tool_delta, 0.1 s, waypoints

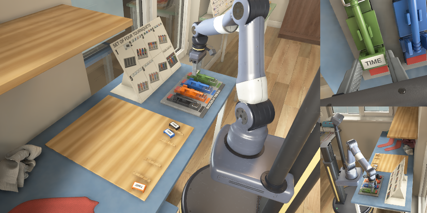R 194 638 1092, 1 100 -1, -51 0 -86, 42. Base. Camera 698, 0 63 78, 100 0 0

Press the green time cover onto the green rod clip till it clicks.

R500500505500499500515 B500500500
